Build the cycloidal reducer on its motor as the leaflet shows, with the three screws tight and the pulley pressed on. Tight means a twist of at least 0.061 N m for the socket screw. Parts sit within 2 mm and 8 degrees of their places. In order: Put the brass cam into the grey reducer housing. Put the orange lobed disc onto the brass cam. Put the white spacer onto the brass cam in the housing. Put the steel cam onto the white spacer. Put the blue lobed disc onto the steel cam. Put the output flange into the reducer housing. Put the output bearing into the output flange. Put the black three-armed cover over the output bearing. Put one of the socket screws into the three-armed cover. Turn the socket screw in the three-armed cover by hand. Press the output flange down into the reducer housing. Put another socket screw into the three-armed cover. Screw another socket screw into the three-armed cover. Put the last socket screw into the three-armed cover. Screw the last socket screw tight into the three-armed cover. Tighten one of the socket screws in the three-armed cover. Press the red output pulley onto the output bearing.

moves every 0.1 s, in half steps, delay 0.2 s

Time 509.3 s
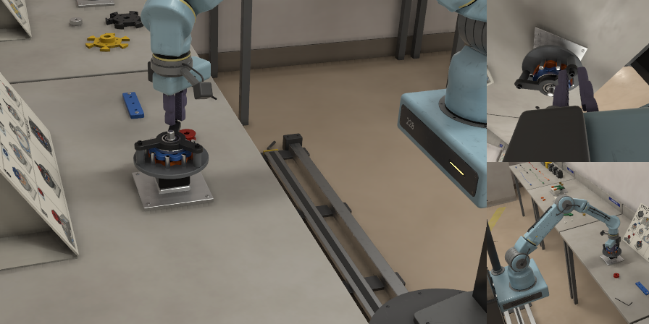C529 R474658565499600500552500585014e543564572

R506500498500428500500
R504500500500428500500
R504498500500428500500
R504500500500428500500
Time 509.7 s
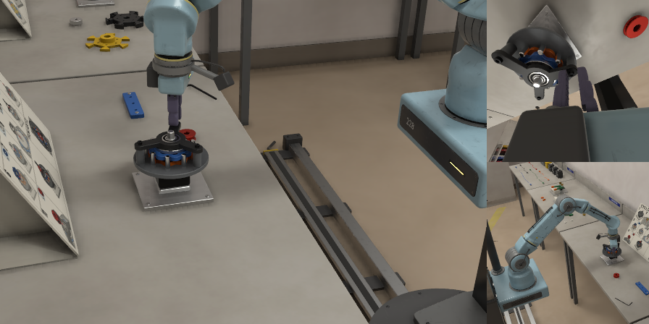C529 R475658565499600500499500600014e543562578

R504500500500428500500
R504500502500428500500
R504500502500428500500
R504500504500426500500
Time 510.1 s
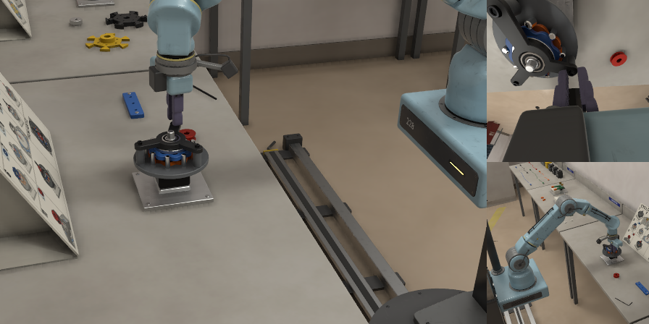C529 R476658566499600499446500584014e542561584

R502500504500428500500
R502500504500428500500
R502500504500428500500
R502500504500428500500
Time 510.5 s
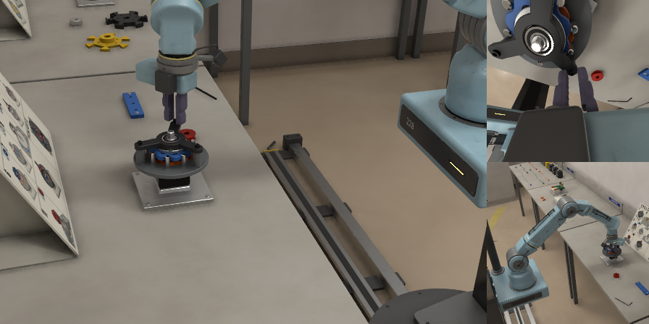C529 R476658566500600499413500549014e541561588

R500500504500428500500
R500500504500428500500
R500500506500428500500
R500500504500428500500
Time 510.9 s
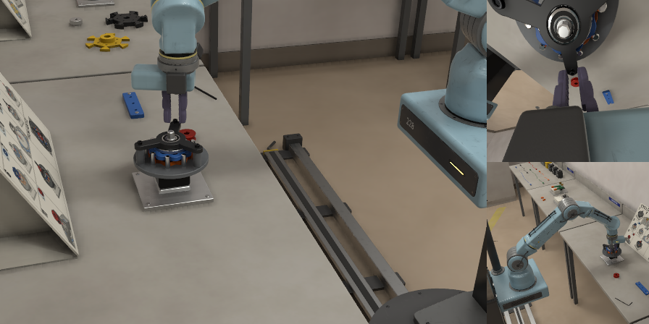C529 R477658567500600500400500495014e539561594

R498500502500428498500
R496500504500428498500
R496502504498426500500
R498502504498428500500
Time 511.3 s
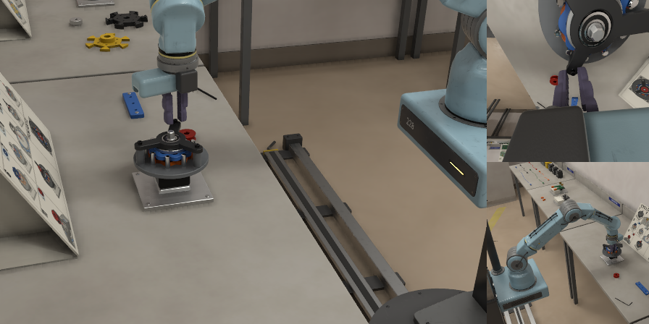C529 R476658568501600500417501444014e538563599

R498500502500428500500
R496500500500428500500
R496500502500430500500
R498500502500452500500
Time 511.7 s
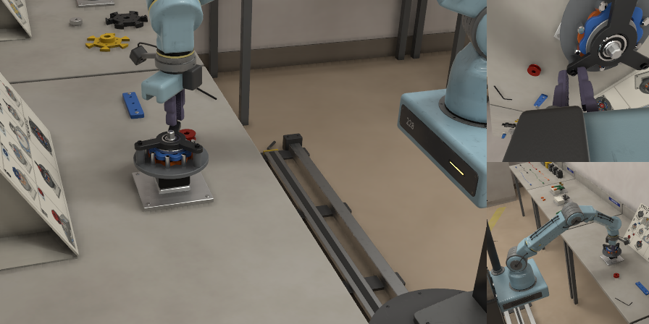C529 R476658569501600500460500408014e536565603

R500500500
R500500498500498500500
R500500500
hold
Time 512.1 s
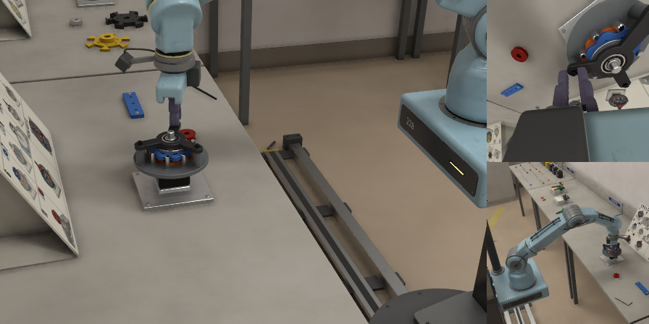C529 R475658569501600500494500400014e535566605

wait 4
R500500498
R500500496
hold
R498502498
